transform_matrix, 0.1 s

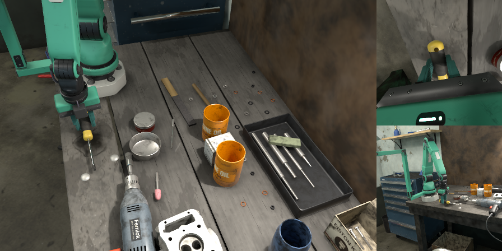R 217 -74 29, -10 3 -99, -3 100 4, 33. Camera 973 -30 771, -65 24 -72, 31 95 3
matrix: -0.995 -0.033 -0.096 0.217 -0.037 0.999 0.033 -0.074 0.095 0.036 -0.995 0.029; gripper: 0.033

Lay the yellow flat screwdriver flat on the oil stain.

matrix: -0.995 -0.034 -0.094 0.215 -0.038 0.999 0.032 -0.076 0.093 0.036 -0.995 0.017; gripper: 0.000
